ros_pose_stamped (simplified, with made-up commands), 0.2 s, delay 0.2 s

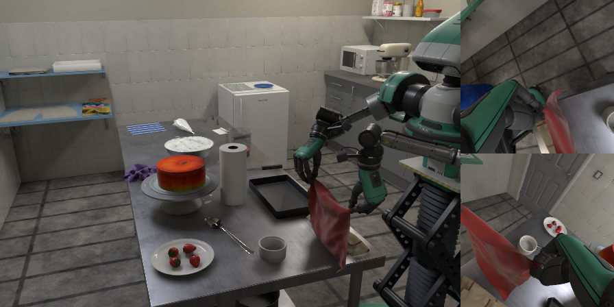R 503 -50 1061, -3 17 -98, 98 21 0, 0, tips 15 39 125, 20 52 126, 4 51 127, -13 47 122, -28 49 109. L 491 165 1059, 7 -57 -82, 18 -80 57, 0, tips 16 -42 125, 22 -51 126, 3 -48 125, -13 -47 121, -27 -49 109. Base. Camera 1152 1011 1594, -31 -89 -34, -94 33 -1
right_pose: {position: {x: 0.5029, y: -0.0498, z: 1.0607}, orientation: {x: -0.627, y: -0.774, z: -0.058, w: 0.068}}
right_gripper: {position: 0.0000}
right_thumb: {thumb_x: 0.0145, thumb_y: 0.0389, thumb_z: 0.1247}
right_index: {index_x: 0.0195, index_y: 0.0518, index_z: 0.1260}
right_middle: {middle_x: 0.0043, middle_y: 0.0506, middle_z: 0.1272}
right_ring: {ring_x: -0.0126, ring_y: 0.0474, ring_z: 0.1218}
right_little: {little_x: -0.0279, little_y: 0.0493, little_z: 0.1091}
left_pose: {position: {x: 0.4907, y: 0.1648, z: 1.0590}, orientation: {x: 0.948, y: 0.099, z: 0.007, w: 0.301}}
left_gripper: {position: 0.0000}
left_thumb: {thumb_x: 0.0161, thumb_y: -0.0418, thumb_z: 0.1248}
left_index: {index_x: 0.0222, index_y: -0.0512, index_z: 0.1259}
left_middle: {middle_x: 0.0035, middle_y: -0.0480, middle_z: 0.1254}
left_ring: {ring_x: -0.0128, ring_y: -0.0473, ring_z: 0.1211}
left_little: {little_x: -0.0271, little_y: -0.0491, little_z: 0.1092}
base: {forward: 0.0000, left: 0.0000, turn_left: 0.000}

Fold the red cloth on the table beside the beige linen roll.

right_pose: {position: {x: 0.5189, y: -0.0498, z: 1.0488}, orientation: {x: -0.627, y: -0.774, z: -0.058, w: 0.068}}
right_thumb: {thumb_x: 0.0172, thumb_y: 0.0585, thumb_z: 0.1174}
right_index: {index_x: 0.0194, index_y: 0.0391, index_z: 0.1209}
right_middle: {middle_x: 0.0048, middle_y: 0.0415, middle_z: 0.1224}
right_ring: {ring_x: -0.0126, ring_y: 0.0473, ring_z: 0.1218}
right_little: {little_x: -0.0278, little_y: 0.0493, little_z: 0.1091}
left_pose: {position: {x: 0.5073, y: 0.1639, z: 1.0465}, orientation: {x: 0.948, y: 0.100, z: 0.008, w: 0.301}}
left_gripper: {position: 0.0002}
left_thumb: {thumb_x: 0.0167, thumb_y: -0.0598, thumb_z: 0.1178}
left_index: {index_x: 0.0200, index_y: -0.0375, index_z: 0.1199}
left_middle: {middle_x: 0.0041, middle_y: -0.0435, middle_z: 0.1233}
left_ring: {ring_x: -0.0128, ring_y: -0.0478, ring_z: 0.1211}
left_little: {little_x: -0.0275, little_y: -0.0494, little_z: 0.1092}
base: {forward: 0.0000, left: 0.0002, turn_left: 0.000}
